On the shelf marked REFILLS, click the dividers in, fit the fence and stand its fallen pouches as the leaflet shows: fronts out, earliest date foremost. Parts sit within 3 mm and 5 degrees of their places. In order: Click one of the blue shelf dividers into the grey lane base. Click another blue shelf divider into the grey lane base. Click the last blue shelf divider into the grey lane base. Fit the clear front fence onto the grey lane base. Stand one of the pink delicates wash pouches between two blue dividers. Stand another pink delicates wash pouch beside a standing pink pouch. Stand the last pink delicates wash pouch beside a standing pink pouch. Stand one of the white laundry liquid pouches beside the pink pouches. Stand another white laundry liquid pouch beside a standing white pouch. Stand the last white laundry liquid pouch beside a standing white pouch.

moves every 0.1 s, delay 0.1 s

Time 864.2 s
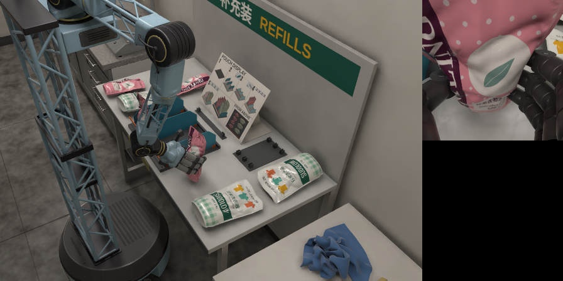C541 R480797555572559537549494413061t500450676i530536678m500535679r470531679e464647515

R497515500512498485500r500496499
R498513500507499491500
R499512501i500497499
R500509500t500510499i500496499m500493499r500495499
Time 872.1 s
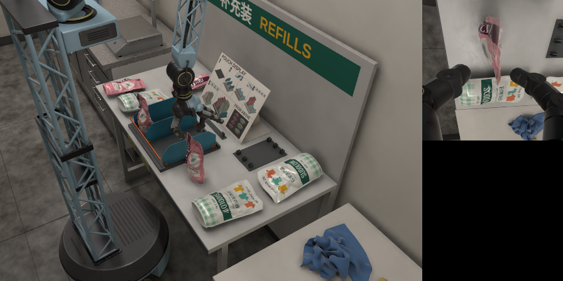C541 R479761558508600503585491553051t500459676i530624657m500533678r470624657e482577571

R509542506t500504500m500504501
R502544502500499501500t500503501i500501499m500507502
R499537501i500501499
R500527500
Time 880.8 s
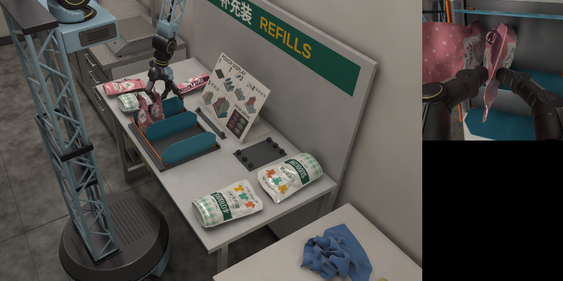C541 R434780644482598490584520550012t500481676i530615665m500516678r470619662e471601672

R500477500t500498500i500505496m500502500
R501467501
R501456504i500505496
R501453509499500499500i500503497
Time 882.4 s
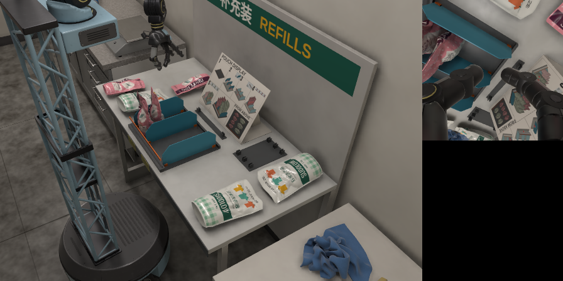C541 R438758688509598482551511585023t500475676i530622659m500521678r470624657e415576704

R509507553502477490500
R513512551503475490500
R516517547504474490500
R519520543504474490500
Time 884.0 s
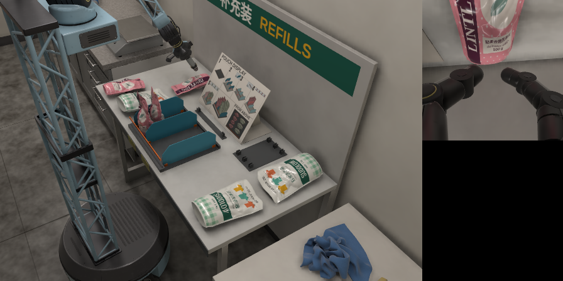C541 R474793741541587527456492590023t500476676i530622659m500521678r470624657e384634724

hold
hold
hold
hold
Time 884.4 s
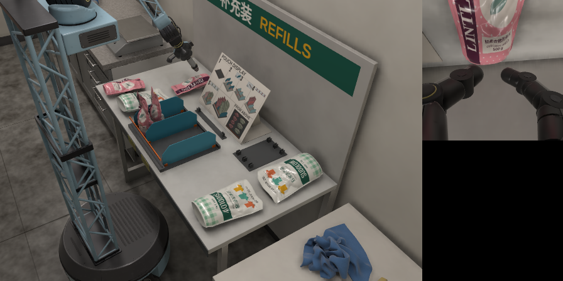C541 R474793741541587528456492590023t500476676i530622659m500521678r470624657e384635724

Rm500501500
Rt500492503i500499500m500509503r500496503
Rt500474507i500492507m500526506r500486511
Rt500448504i500480513m500547504r500477515
Rt500441497i500474514m500550499r500473516
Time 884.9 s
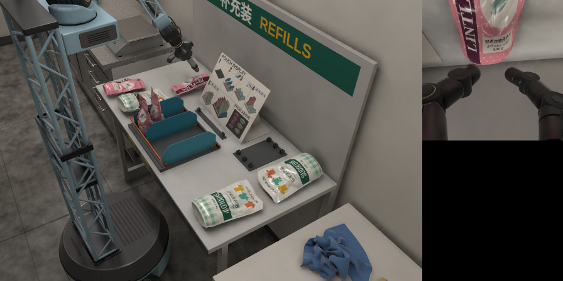C541 R474793741541587528457492590042t500467679i530618663m500532682r470619662e384635724

Rt500458495m500543494r500479511
Rt500478494i500489505
Rt500488495
Rt500494497i500498501
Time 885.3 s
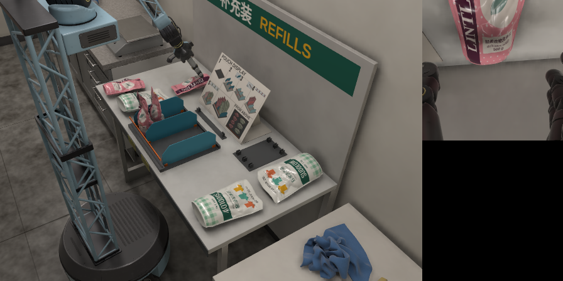C541 R474793741541587528457492590151t500413679i530593677m500587679r470592678e384635724

Rt500498499i500497501m500500499r500498500
R500504500t500504500i500494501m500495500r500495500
R499511500t500508500i500491500m500492500r500492500
R500522499i500496500m500496500r500496500
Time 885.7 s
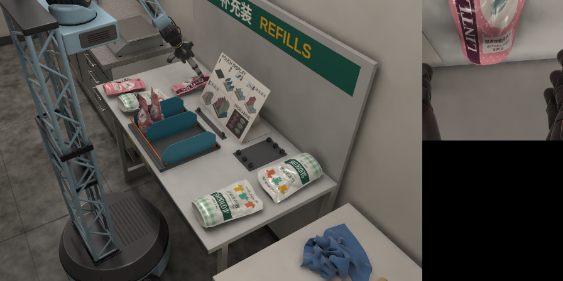C541 R474794741541587528456492590152t500410676i530588678m500588678r470588678e384635724

R500531500i500497499m500496499r500496499
R500539500499500499500t500502499i500497499m500497499r500497499
R499541499t500502500i500497500m500497500
R498536498499500499500t500504501i500498501m500498501r500498501
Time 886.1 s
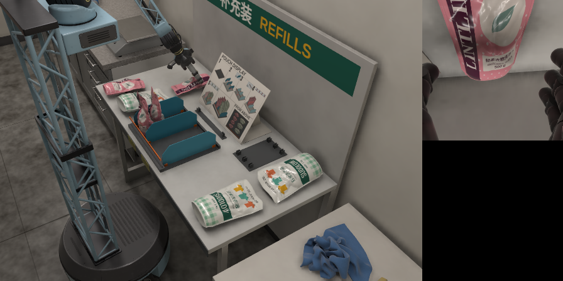C541 R474805741542587527457493590141t500416676i530581678m500581678r470581678e385646723

R499528499t500499500i500499500m500499500r500499500
R499519501t500501500i500499500m500499500r500498500
R499513500500500500500t500507502i500495501m500496501r500495501
R499507500t500501500i500501500m500501500r500501500
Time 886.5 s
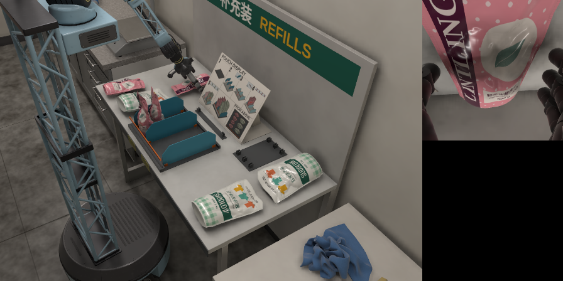C541 R474818741542587526457494590138t500418676i530579678m500579678r470578678e384658721

Rt500499499
hold
hold
Rt500502500i500498500m500498500r500497500
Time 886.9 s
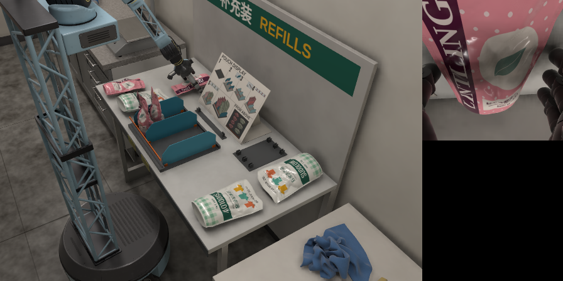C541 R474819741542587526457494590137t500419676i530579678m500579678r470579678e384660721

R501499500t500506500i500494500m500494500r500494500
Rt500509500i500491500m500491500r500491500
Rt500510500i500490500m500490500r500490500
R500500500t500508500i500490500m500489500r500489500
Rt500506500i500489500m500489500r500489500
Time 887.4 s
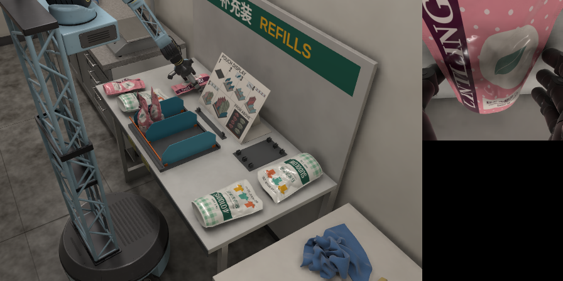C541 R474819741542587526457494590117t500428676i530569678m500569678r470568678e384660721

Rt500506500i500489500m500489500r500489500
Rt500507500i500489500m500489500r500489500
Rt500509500i500489500m500489500r500489500
Rt500510500i500488500m500489500r500489500
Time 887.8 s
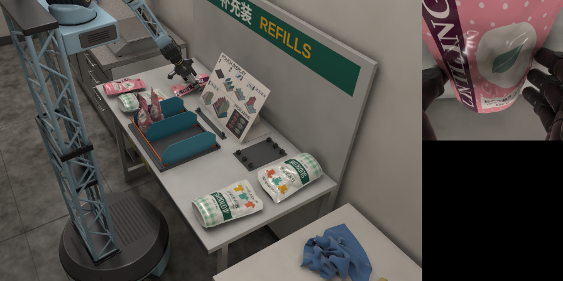C541 R474819741542587526457494590099t500433676i530559678m500556678r470554678e384660721

Rt500511500i500488500m500488500r500488500
Rt500499500i500488500m500488500r500495500
R500499499i500488500r500495500
Ri500495500m500495500r500495500
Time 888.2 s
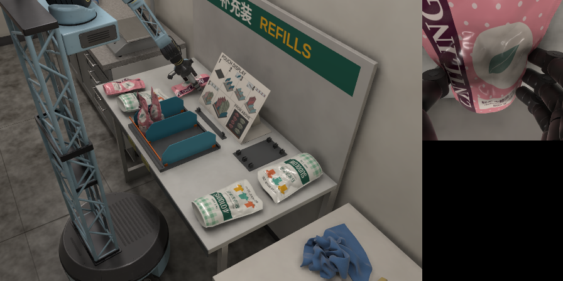C541 R474819741542587526457494590088t500436676i530549679m500547679r470546678e384660721

Ri500495500m500495500
R500499499i500495499m500495499
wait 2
R500499500i500495500m500496500
Rt500514500i500496499m500496499r500496499
R500498499t500523500i500492499m500491499r500491499
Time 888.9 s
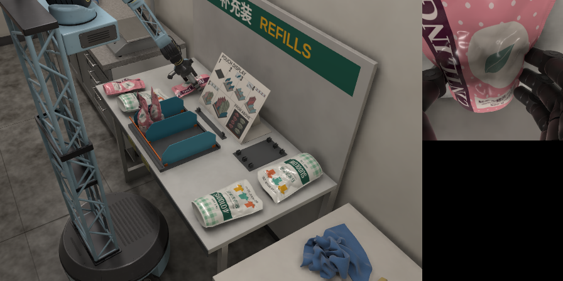C541 R474819741542587526457494590089t500433676i530545678m500545678r470543679e384660721

Rt500531498i500487498m500487498r500487498
Rt500527498i500487498m500487498r500487498
R500499500t500523497i500485498m500486498r500486497
Rt500521496i500484498m500484498r500485497
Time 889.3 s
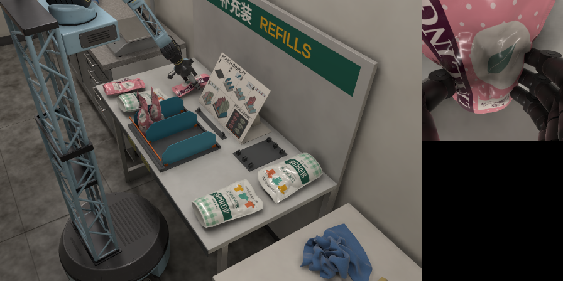C541 R474819741542587526457494590066t500450676i530541678m500539678r470537678e384659721

Ri500485498m500485498r500486498
Rt500515497
Rt500509499i500491499m500492499r500491499
Rt500506500i500493500m500494500r500494500
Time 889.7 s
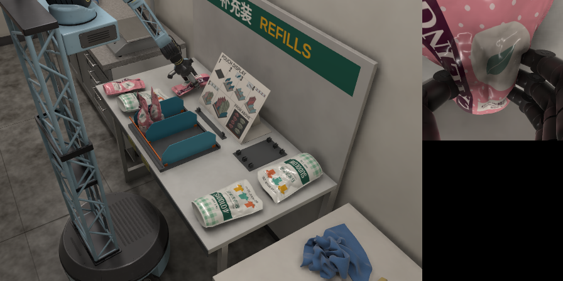C541 R474818741542587526457494590053t500455675i530534677m500532677r470530678e384659721

Rt500504500i500495500m500495500
R500500498t500504500m500495499r500495499
Rt500504500i500495499m500495499r500495499
Rt500505500m500496499r500496499
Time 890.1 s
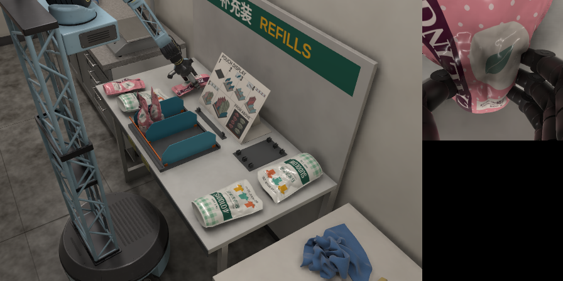C541 R474818741542587526457494590060t500450676i530535678m500533679r470531679e384659721

Rt500505500
Ri500495499
Rt500505499r500496499
R500499499t500507499r500495499
R500496498t500509499i500493499m500494499r500494499
R498491498t500513499i500492499m500492499r500493498
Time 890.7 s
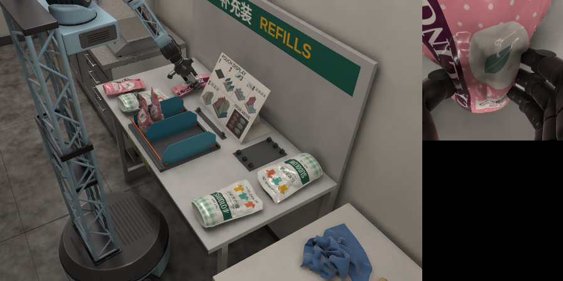C541 R474818741542587526457494590063t500448676i530536678m500534679r470532679e384659721

R496484496t500512499
R494476495500501500500t500511500m500494499
R492468494500504501500t500508500i500495499m500496499r500495499
R492467494499510504500t500506500i500496499r500496499
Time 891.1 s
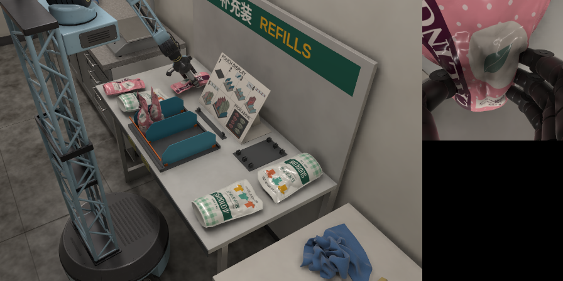C541 R472812739542587526458493590060t500449676i530534678m500533679r470531679e382654722

R495473496498521508500
R498480498497530511500t500506499i500497499m500496499r500496499
R499484499497534513500t500506499m500497499r500497499
R498484499498535514500
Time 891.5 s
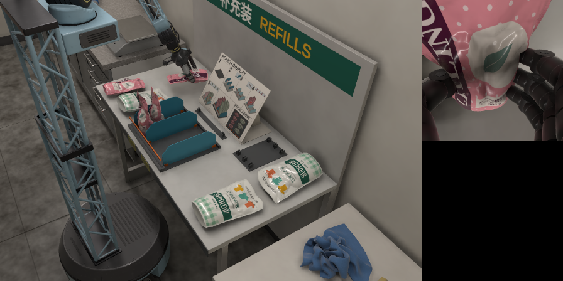C541 R470802737538592512488492599063t500448676i530535678m500533679r470531679e392636723

R497484498500535514500t500509499i500495499m500495499r500495499
R498486497502534514500t500512499i500493499m500493499r500493499
R498488497504534514500t500513499i500492499r500493498
R498490497505535514500t500511500i500493499
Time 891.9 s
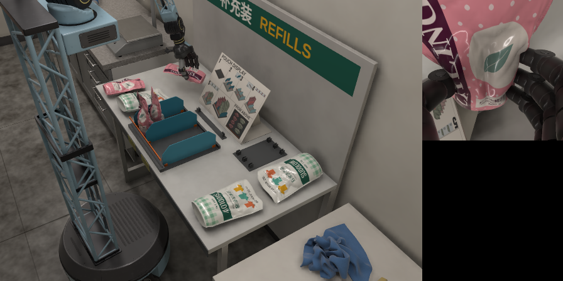C541 R468797736524597499536492593061t500448676i530535678m500533679r470530679e415622717

R497491496507535513500t500509500i500495499m500495499r500496499
R497492495508534511500t500507500i500496499m500496499
R496492494510534510500t500506499m500497499r500497499
R496493494511535509500i500497499
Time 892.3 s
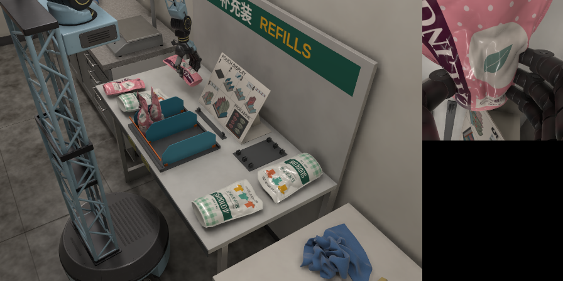C541 R466795734508600501576493564061t500449676i530534679m500533679r470530679e433616708

R496494493512535508500t500506499
R496496492512534506500
R494497492513534504500i500495499
R493497493514534502500t500509500i500494499m500495499r500495499
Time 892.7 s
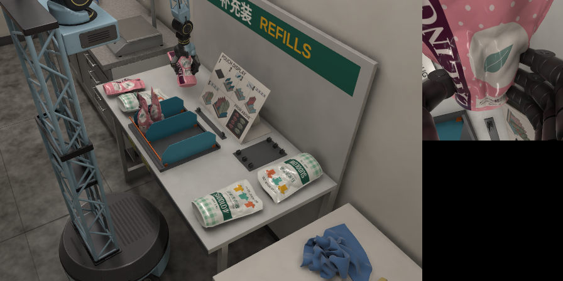C541 R464793732504599515598493520063t500447676i530535679m500534679r470531679e448612697

R493498493514534501500t500510500m500494499
R493499493514534500500
R492500493514534497500m500495499
R492501494514534495500t500507499i500495499m500496499r500496499
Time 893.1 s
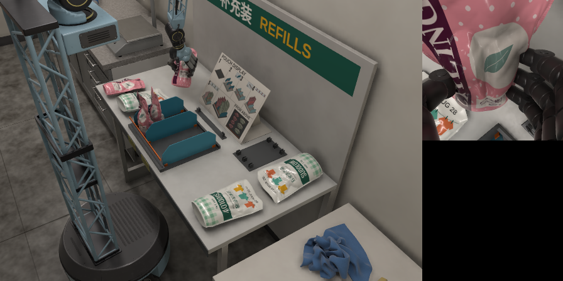C541 R462793729515595529595493471061t500449676i530535679m500533679r470531679e463614684

R492502496513534493500i500496499e516531486
R493503496513533492500t500506499e503533500
R492505496515530488500t500506500m500497499r500497499e483536521
R491507496517526484500
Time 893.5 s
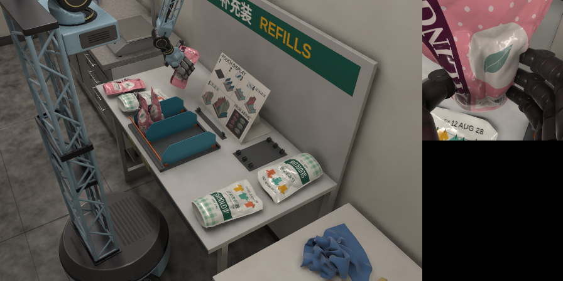C541 R460794727539586532571494430062t500448676i530535679m500533679r470531679e469625679

R490510495518518480500m500496499r500496499e471555528
R492510495518511477500t500510499i500494499m500495499r500495499e468562525
R493513495518504476500t500513499i500493499m500493499r500493499e464568522
R494516496517501475500t500514499i500492499
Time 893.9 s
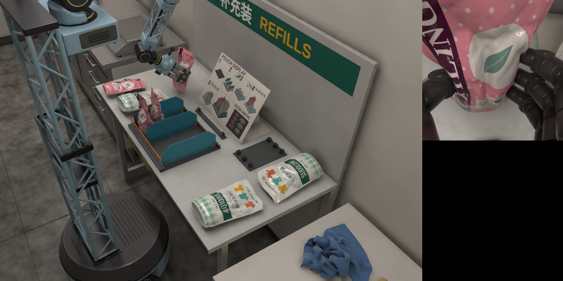C541 R458797726567564537551496414063t500448676i530535679m500534679r470531679e460644688

R495516497514499479500t500511499i500493499
R496515498510498485500t500508500i500495499m500495499r500496499e466548510
R498512499506499491500t500506500i500496499m500496499e474530508
R498510500503499495500m500497499r500497499e484519505
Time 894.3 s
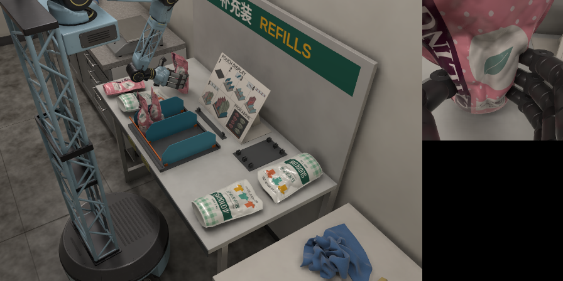C541 R457803725580539546551497414059t500450676i530534679m500532679r470530679e447668693

R499507500t500505499i500497499e494511501
Rr500497499e498504500
Rm500497499
Rt500506500r500497499
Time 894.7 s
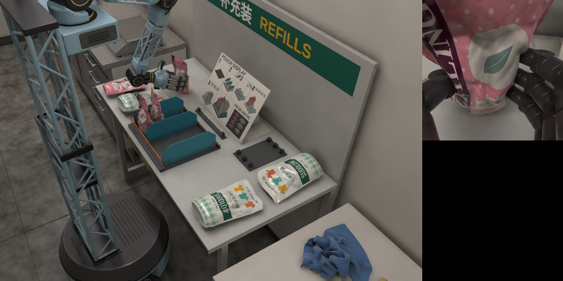C541 R456805725581536547552497414062t500448676i530535679m500533679r470530679e443673695

hold
Rt500507500m500496499
R500501500t500508500i500495499m500495499r500496499
R498501499t500502502i500503502m500504502r500504502
R494501497t500482505i500524504m500528505r500530505
R492500495t500465501i500546501m500550501r500553501
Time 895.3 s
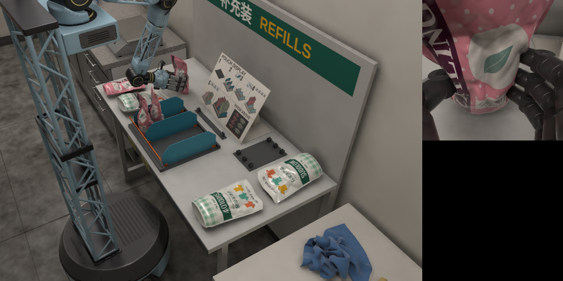C541 R456806725581536547552497414065t500447676i530537679m500535679r470532679e443673695

R492500494t500465497i500547496m500542497r500545497
R494499496t500476495m500526495r500527495
Rt500489497i500513496m500513496r500513496
R498499500i500503499
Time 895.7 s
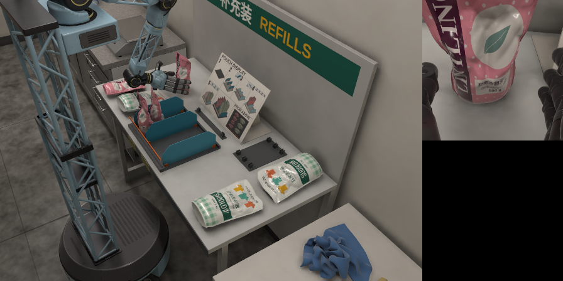C541 R453806723581536547552497414149t500411677i530588679m500583680r470583680e442674695

R499500501r500504499
R499500501
R500500501
R499499501
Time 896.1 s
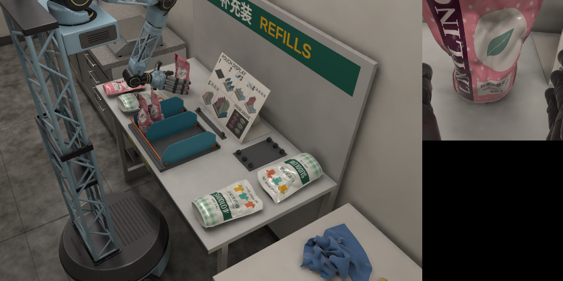C541 R452805723581536547552497414152t500407676i530591678m500590678r470591678e442674695

R499499502
hold
hold
R497499499
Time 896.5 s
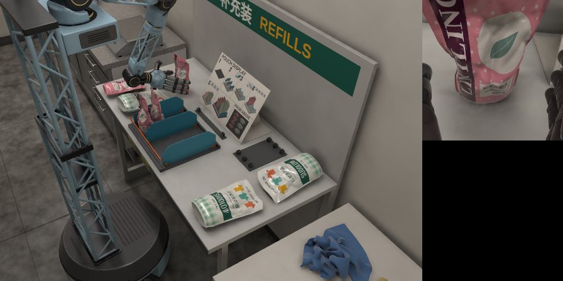C541 R452805724581536547552497414152t500407676i530591678m500590678r470591678e442674695

R495498497
R491497494
R488495492
R483492489
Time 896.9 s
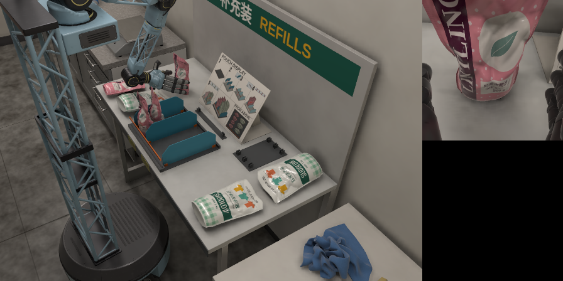C541 R450805723581536547552497414152t500407676i530591678m500590678r470591678e441674695

R479487487e494496503
R477484486e494494503
R480483488e496494503
R485487490e498497503
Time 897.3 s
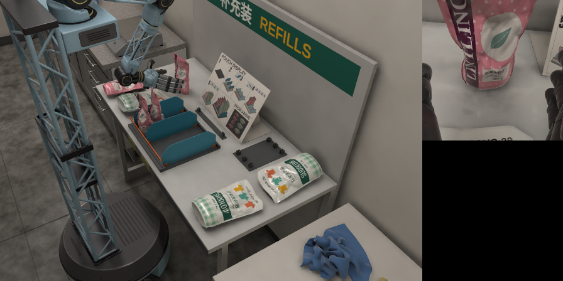C541 R442800718580536547552497414152t500407676i530591678m500590678r470591678e440672696

R491491494
R495495497
hold
hold
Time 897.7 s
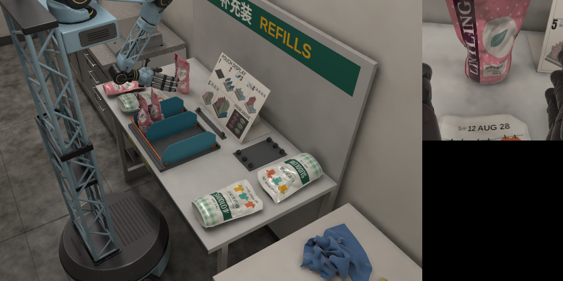C541 R438796716580536547552497414152t500407676i530591678m500590678r470591678e439671697

hold
hold
hold
Ri500503499r500503499
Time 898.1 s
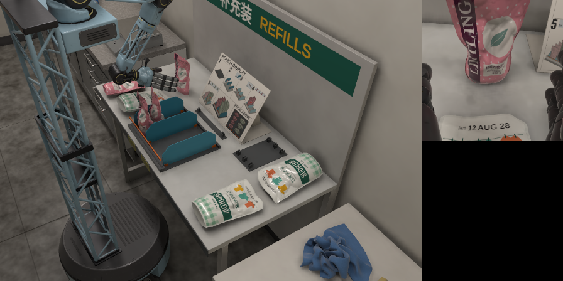C541 R437796716581536547552497414152t500407676i530591678m500590678r470591678e439671697

Ri500513494r500513494
Ri500524486r500522488
Rr500520488
Ri500516489r500516489
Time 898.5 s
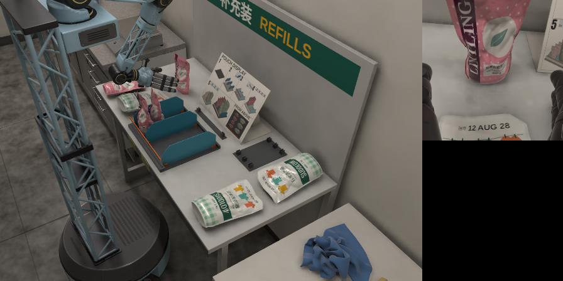C541 R437796716581536547552497414152t500407676i530603672m500590678r470603672e439671697

Ri500512491r500514489
hold
Ri500506495r500506495
Rt500501500m500499500
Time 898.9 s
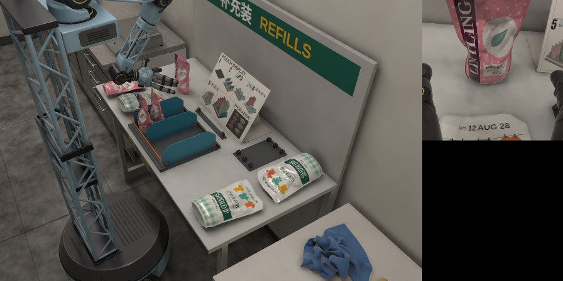C541 R437796716581536547552497414152t500407676i530621659m500590678r470622659e439671697

R501497500499499501500t500505500m500495500
R501493499496497501500t500508500m500492500
R503486499492494502500t500509500m500491500
R504481499487491503500t500510500m500490500
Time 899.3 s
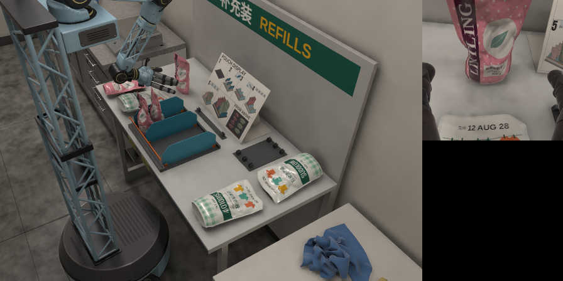C541 R438794716580537548553495415149t500412676i530624657m500585678r470625657e440669698

R506472500482487503500t500509500m500490500e522444501
R507467499478483504500t500508500m500490500e540438485
R509463498476480504500t500506499m500490500e553433470
R510463498476478504500t500506499m500489500
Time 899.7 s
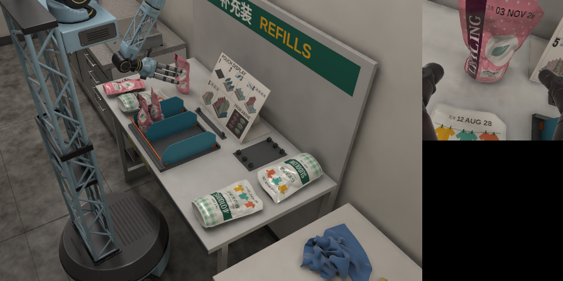C541 R439785715569552550567480429125t500423677i530624657m500572678r470625657e448649697

R508465499478479504500t500507499m500489500e545435462
R504469502481480503500t500508500m500489500e533439466
R507473501482481503500t500508500m500489500
R509475503481479503500t500509500m500489500
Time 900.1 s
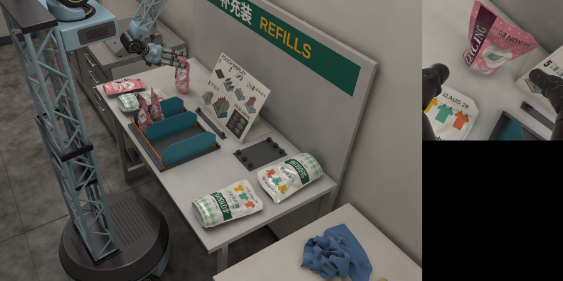C541 R442772715552570549584466458104t500431676i530624657m500558678r470625657e464623685

R508477507480478503500t500509500m500489500
R509482509480477503500t500509500m500488500
R514485510479476504500t500509500m500488500
R516489512479475505500t500509500m500489500
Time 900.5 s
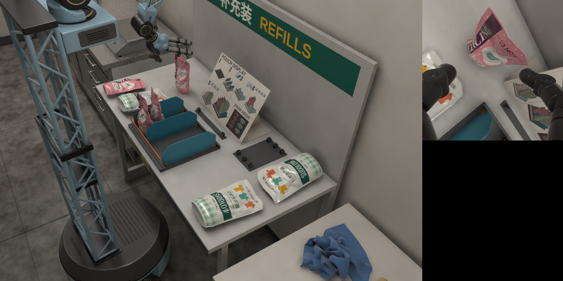C541 R445764717536583542593463495081t500441676i530624657m500545678r470625657e459597683

R515491516479475505500t500509500m500495500
R514494517480475505500t500510500m500496500
R515496518481475505500t500511500
R516498518481475506500t500512500
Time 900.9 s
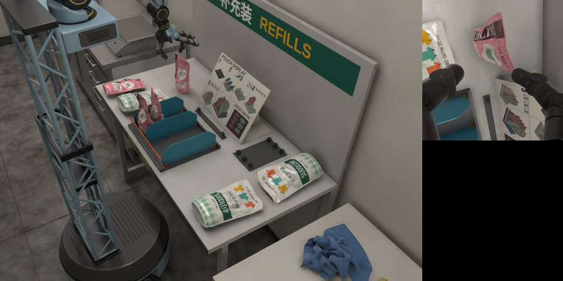C541 R450761721518595527589473537061t500451676i530625657m500535678r470625657e446580688

R517499519482476507500t500501499m500497499
R515508519484480506500t500506499i500496503m500487497r500496503
R514521518488485505500t500503500i500501500m500501500r500501500
R509536513493491503500t500505500i500501499m500504501r500501499
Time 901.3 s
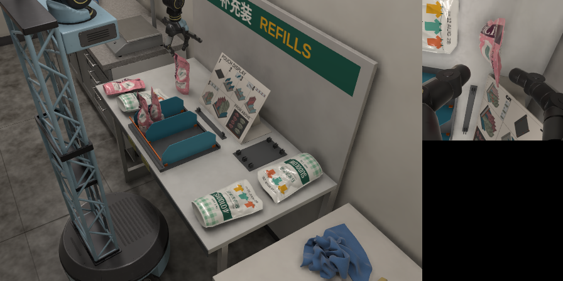C541 R456761728503600507573494568048t500459676i530624658m500530677r470624658e434581697

R506545506t500504500
R501543501
R500533500
R499522500
